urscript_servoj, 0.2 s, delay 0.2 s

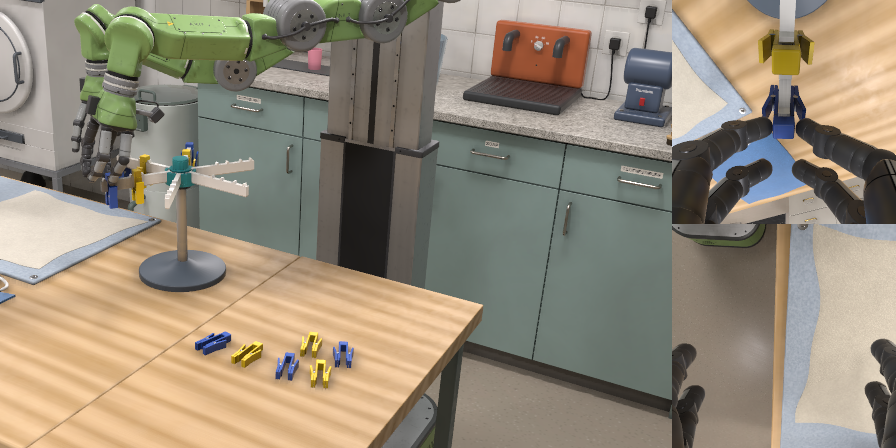R joints 46 -21 67 67 118 151 67, 346 -473 164, 0 0 -100, 100 7 0, 126, tips 18 -74 147, 18 74 147, -18 74 147, -18 -74 147. L joints -34 62 13 20 27 -93 -57, 661 -193 229, 24 -14 -96, 50 87 0, 16, tips 18 16 146, 18 -17 146, -18 -17 146, -18 15 147. Torso joints 848. Base. Camera 1740 828 741, -83 -42 -38, -47 88 5
servoj([0.8074, -0.3655, 1.1763, 1.1765, 2.0514, 2.6351, 1.1710]) # right
rq_move(0) # right
set_thumb([0.018, -0.074, 0.147]) # right
set_index([0.018, 0.074, 0.147]) # right
set_middle([-0.018, 0.074, 0.147]) # right
set_ring([-0.018, -0.074, 0.147]) # right
servoj([-0.6003, 1.0790, 0.2259, 0.3432, 0.4661, -1.6318, -1.0034]) # left
rq_move(222) # left
set_thumb([0.018, 0.016, 0.146]) # left
set_index([0.018, -0.017, 0.146]) # left
set_middle([-0.018, -0.017, 0.146]) # left
set_ring([-0.018, 0.015, 0.147]) # left
set_torso([0.848])
set_base([0.000, 0.000, 0.0000])

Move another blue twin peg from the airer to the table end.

servoj([-0.6008, 1.0728, 0.2676, 0.3401, 0.4837, -1.6739, -0.9859]) # left
rq_move(227) # left
set_thumb([0.018, 0.013, 0.146]) # left
set_index([0.018, -0.014, 0.146]) # left
set_middle([-0.018, -0.012, 0.146]) # left
set_ring([-0.018, 0.010, 0.147]) # left
set_base([0.000, 0.000, -0.0001])
